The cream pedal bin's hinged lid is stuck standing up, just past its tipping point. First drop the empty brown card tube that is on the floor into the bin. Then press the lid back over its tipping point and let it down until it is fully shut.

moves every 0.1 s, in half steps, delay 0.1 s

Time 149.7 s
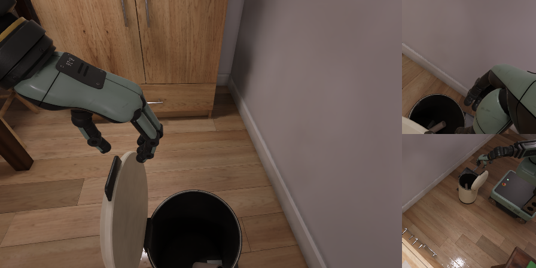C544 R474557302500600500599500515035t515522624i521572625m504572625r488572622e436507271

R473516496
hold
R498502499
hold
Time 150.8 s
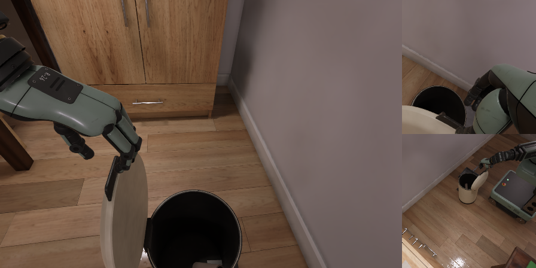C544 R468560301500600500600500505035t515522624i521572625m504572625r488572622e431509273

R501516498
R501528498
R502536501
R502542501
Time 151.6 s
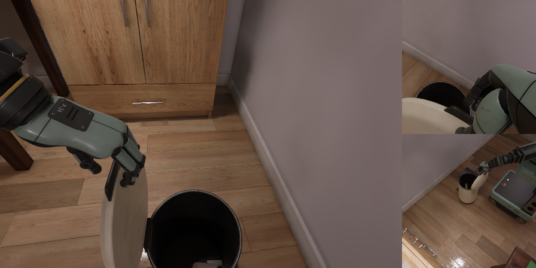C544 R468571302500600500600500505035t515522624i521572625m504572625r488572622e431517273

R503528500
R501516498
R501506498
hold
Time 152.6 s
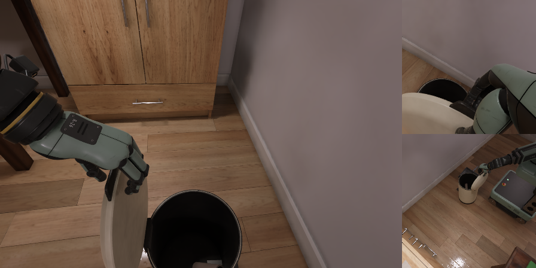C544 R469576302499600500600501505035t515522624i521572625m504572625r488572622e432521274

R516498502
R516498502501500506500
R514498500
R514498500
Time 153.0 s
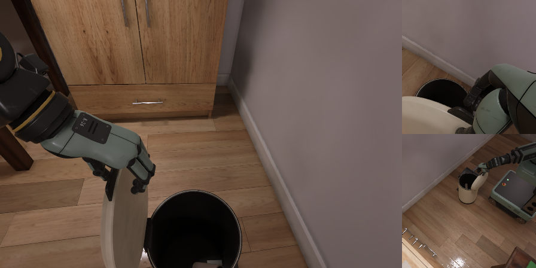C544 R471576302497600500600503505035t515522624i521572625m504572625r488572622e435521274

R514498498500500503500
R514498498499500504500t499500500
R514498498
R514498500499500504500
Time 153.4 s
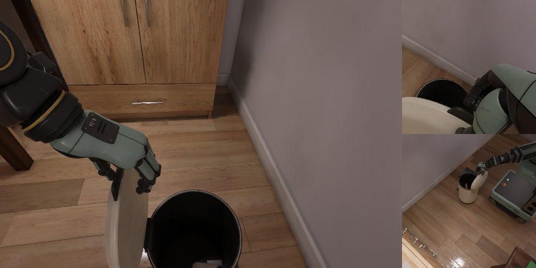C544 R473576302495600500600505505036t515521624i521572625m504572625r488572622e438520274

R514498500499500504500
R516498499
R516498499499500504500
R516498499499500504500
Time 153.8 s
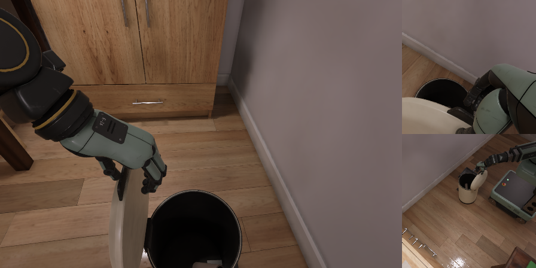C544 R475576302492600499600508505036t515521624i521572625m504572625r488572622e441520275

R514500500
R514500500500500503500
R514500500502500504500
R516500499501500506500t500501501
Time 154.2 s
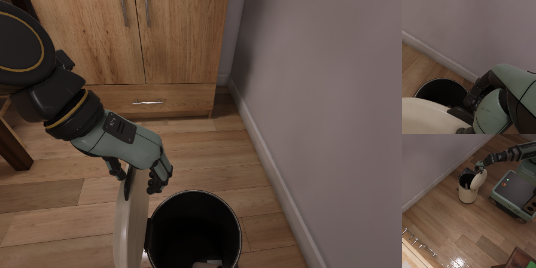C544 R478576302490600499599510505036t515521624i521572625m504572625r488572622e443520276

R516500499
R514500500499500504500
R514500500t501501500
R514500500499500504500
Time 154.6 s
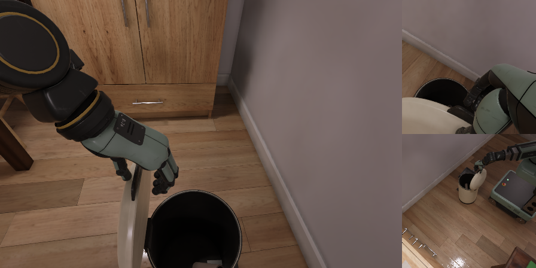C544 R480576302487599499599513505035t515522625i521572625m504572625r488572622e447519276

R514502500
R514502500499500504500
R514502500t500500499
R516502499499500504500
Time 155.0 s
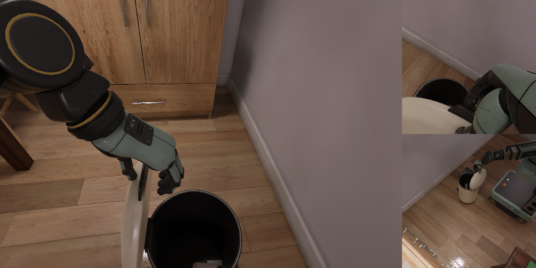C544 R482576303485599499599515505035t515522625i521572625m504572625r488572622e450519277

R516502499
R514500498500500503500
R510500500500500503500
hold
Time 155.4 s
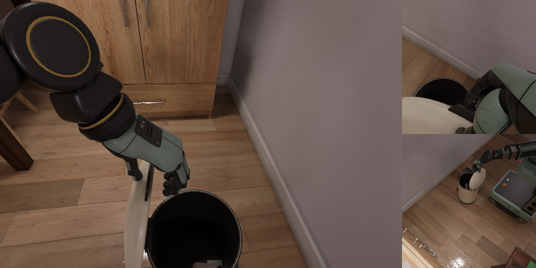C544 R484577303484599499599516505035t515522624i521572625m504572625r488572622e452519277

hold
hold
R504498498
R511500498500500503500
R521502498501500506500
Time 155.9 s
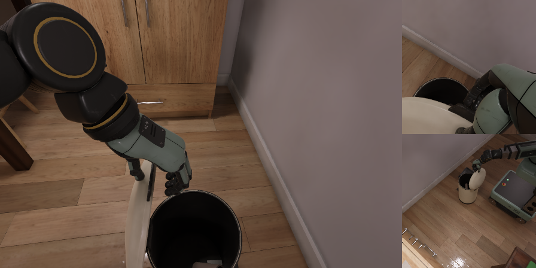C544 R485577303483599499598517505035t515522624i521572625m504572625r488572622e453519277

R528504498501500508500
R534506500500500510500
R539508500499500512500
R542510500499500512500
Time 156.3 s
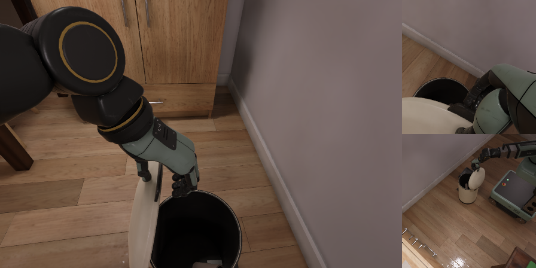C544 R488577303479598499598521505035t515522624i521572625m504572625r488572622e458519277

R542512503499500512500
R540512502499500512500
R539514503499500512500
R540516502499500512500
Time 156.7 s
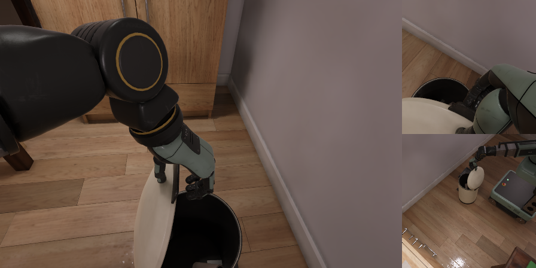C544 R496580303472596499596528505035t515522624i521572625m504572625r488572622e469521279

R539516500499500512500
R539518500501500513500
R539518500501500513500
R537518499501500513500
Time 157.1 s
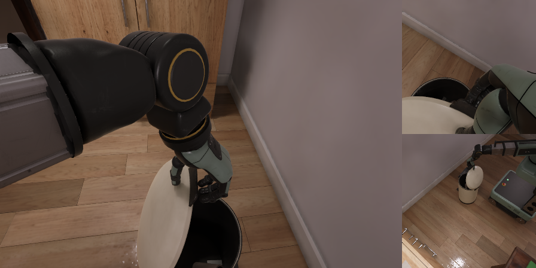C544 R501582303466594498594534504035t515522624i521572625m504572625r488572622e476522281

R537518499499500512500
R537520499499500512500
R539520500499500512500
R539522500499500512500
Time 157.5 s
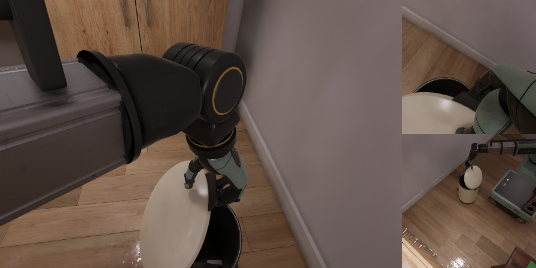C544 R507585304459591498591541505035t515522624i521572625m504573625r488572622e485525282

R536520501499500512500
R536522501499500512500
R536522501499500512500
R536524501499500512500
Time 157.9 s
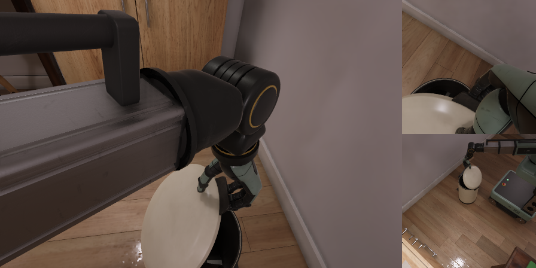C544 R513589304453588498588547504035t515522624i521572625m504573625r488572622e494528283

R534526500499500512500
R532526500499500512500
R532526500501500513500m500499500
R532526500501500513500
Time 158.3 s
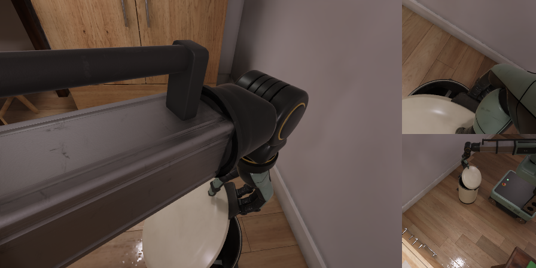C544 R518593304447585497585553504035t515522624i521572625m504573625r488572622e503532284

R532526500499500512500
R529528501499500512500
R529530501499500512500
R529530501499500512500
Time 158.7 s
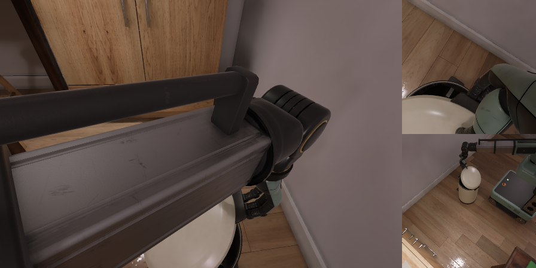C544 R523599304441580497580560504035t515522624i521572625m504572625r488573622e513537286

R529530501499500512500
R529532501499500512500
R526534501499500512500
R526534501501500513500r500500499
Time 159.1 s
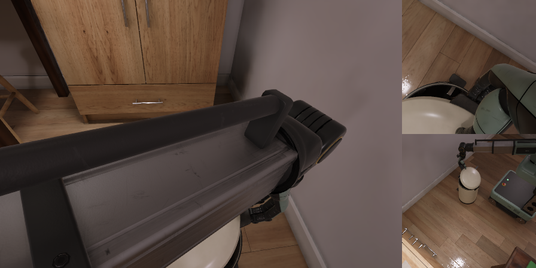C544 R527603304436577497577564504035t515522624i521572625m504572625r488573622e519541286

R524534500499500512500
R524534500499500512500
R522536501499500512500
R520536502499500512500
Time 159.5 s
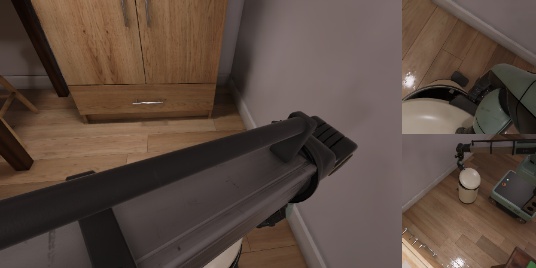C544 R531609305431572496572570503035t515522624i521572625m504572625r488573621e527547287

R520536499499500512500
R520536499499500512500r500499500
R518536498501500513500
R517534500500500510500
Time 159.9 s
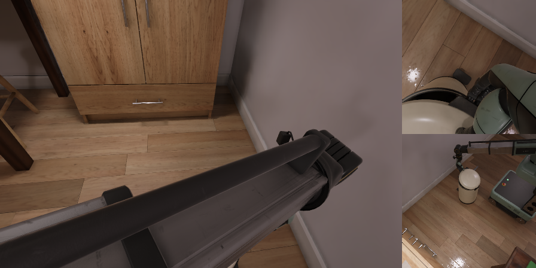C544 R534615305426567496567574503035t515522624i521572625m504572625r488573621e534554288

R514532500500500510500r500498500
R509526501500500507500
R506522499500500507500
R503516500
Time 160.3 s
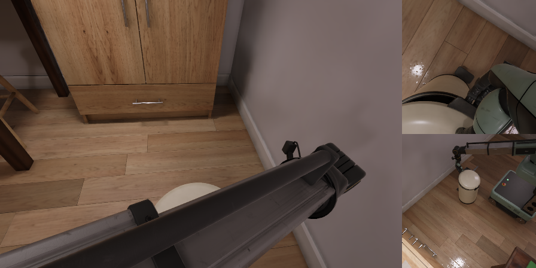C544 R536621305422562496562578503035t515522624i521572625m504572625r488573621e539560289

R503512500499500504500r500499500
R500508500
hold
hold
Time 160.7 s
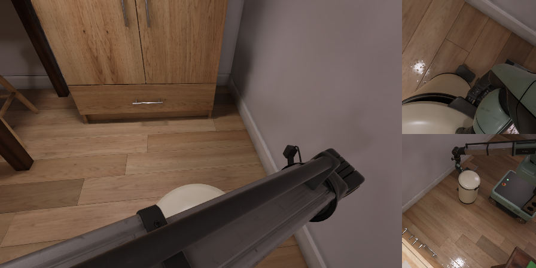C544 R537623305420560496560580503035t515522624i521572625m504572625r487573622e541563289

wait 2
R501500498
R501502498r500498500
R503506500500500503500
R503510500
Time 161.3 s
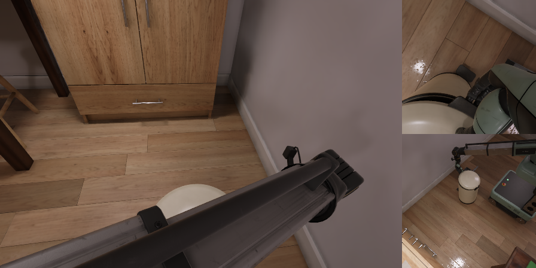C544 R537624305420560496560580503035t515522624i521572625m504572625r487573622e541563289

R503512500499500504500
R503514500
R503512500499500504500
R504512501r500499500
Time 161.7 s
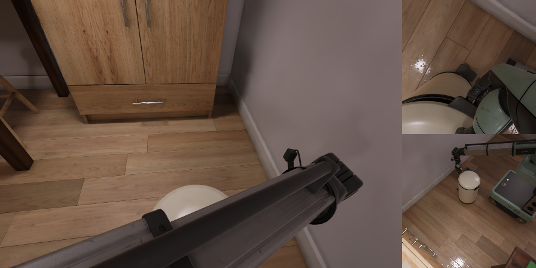C544 R537626305419558496558581503035t515522624i521572625m504572625r487572622e542566289

R503512500501500506500
R503512500
R501512498
R501510498500500503500
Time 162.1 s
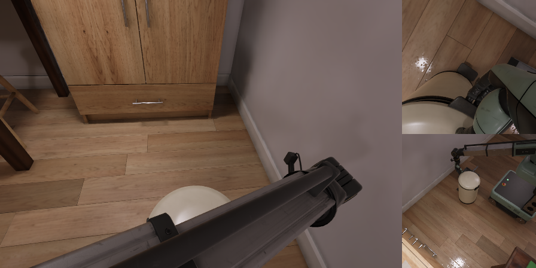C544 R537628305417556496556583503035t515522624i521572625m504572625r487573622e544569290

R500510500
R500510500499500504500
R500510500r500499499
R501510498
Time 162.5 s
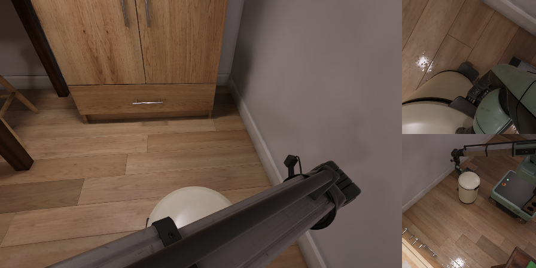C544 R538631305416555496555584503035t515522624i521572625m504572625r487573622e545571290

R503510500500500503500
R503508500
R503506500
R500506500
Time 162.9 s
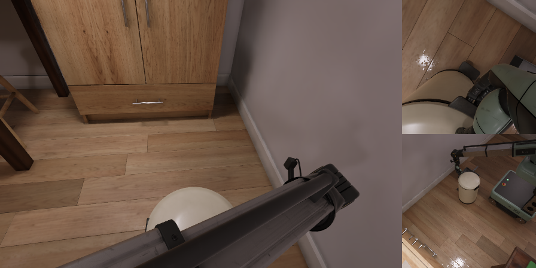C544 R538632305416553496553585503035t515522624i521572625m504572625r487573621e546573290

R498506499
R498506499
hold
Rr500501501
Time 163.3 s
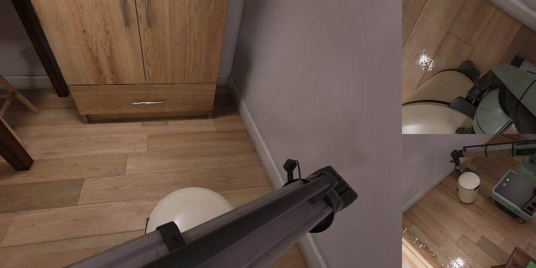C544 R538634305416553496553585503035t515522624i521572625m504572625r487572621e546574290

hold
hold
R504498501t500496500i500504500m500504500r500504500
R509498501t500492500i500507500m500508500r500507500
R516500499t500489500i500510500m500510500r500510500
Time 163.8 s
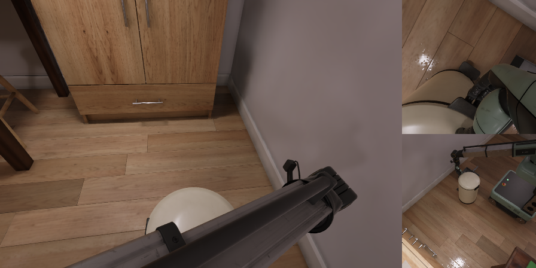C544 R538634305416553496553584503039t515520624i521574625m504574625r487575622e546574290

R520500499t500488500i500511500m500511500r500511500
R524500500t500488500i500511500m500511500r500511500
R525500503t500489500i500511500m500511500r500511500
R520500502t500489500i500511500m500511500r500511500
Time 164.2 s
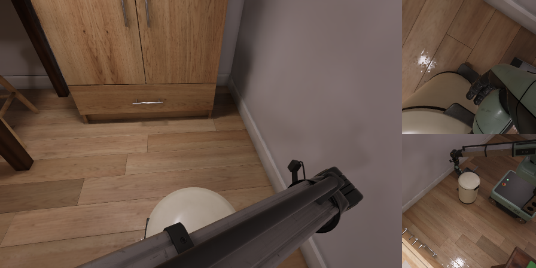C544 R541634305416553496553585503066t515506624i521588625m504588626r487588622e549575290

R516498502t500489500i500511500m500511500r500511499
R512486501t500489500i500510500m500511500r500511499
R510472500499500494500t500490499i500507499m500510500r500510500
R510452500499500492500i500505499r500506500
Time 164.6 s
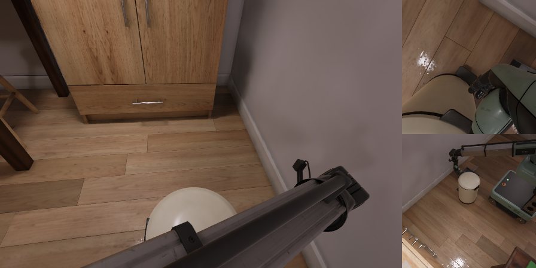C544 R544633306416553496553585503095t515492624i521602625m504602626r487602621e552575291

R510436500499500487500
R510418500500500483500
R507406497502500477500
R501402496501500471500
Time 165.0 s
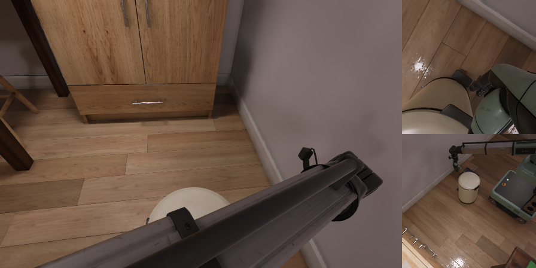C544 R546623306420560496560580502096t515488623i521606624m504606626r487606622e550565291

R493400495501500467500
R488400496503500465500
R483400496503500465500
R480400493503500465500
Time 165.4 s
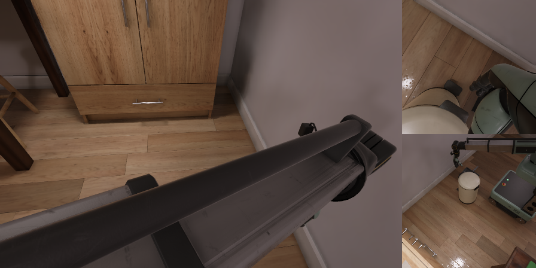C544 R545607305433574496574567503096t515487623i521606624m504606626r487607622e541548289

R474402492501500467500
R473410490501500467500
R471420492501500471500
R473438493502500477500
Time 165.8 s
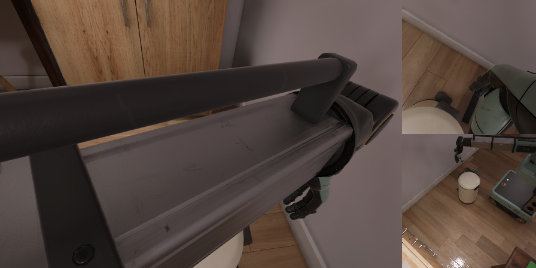C544 R542592304448586497586552504096t515487623i521606624m504606626r487607622e526532286

R477452494500500483500
R486470495
R494484498501500496500
hold
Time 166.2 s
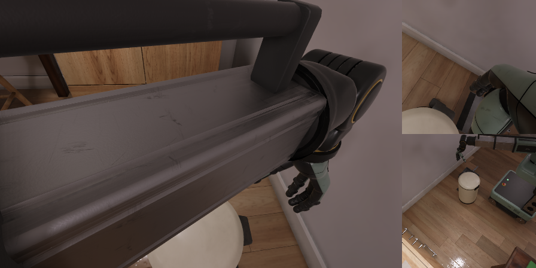C544 R539585303457590497590543504096t515487623i521606624m504606626r487607622e516525285

hold
R501500498500500500500
hold
hold
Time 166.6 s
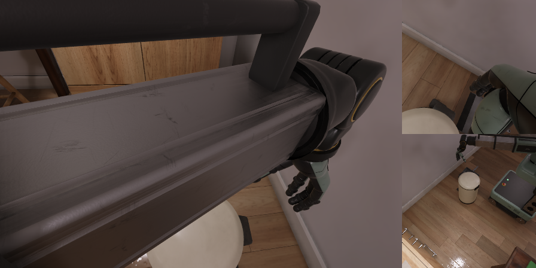C544 R539585303457590498590543504096t515487623i521606624m504606626r487607622e516524284

R500498500
hold
hold
hold
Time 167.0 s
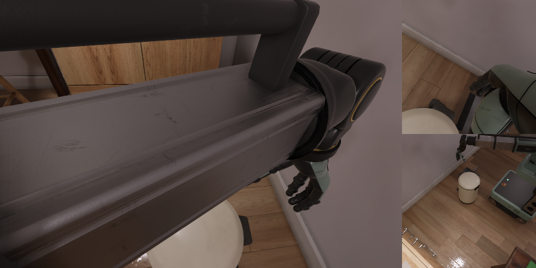C544 R539585303457590497590543504096t515487623i521606624m504606626r487607622e516524284

done
